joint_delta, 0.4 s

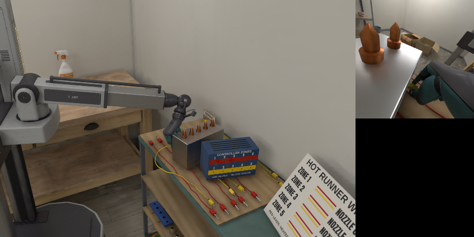R joints 0 82 256 -34 -106 154, 723 -129 916, 17 -29 -94, -87 -50 0, 0, tips 14 41 121, 16 67 123, 7 33 70, -8 29 64, -17 31 56. Torso joints 704. Base. Camera 514 -1585 1884, 13 87 -48, 99 -14 1

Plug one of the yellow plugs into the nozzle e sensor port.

R501500500500500500512t501483499i499509500m500501510r499499506l500500505 B500500500
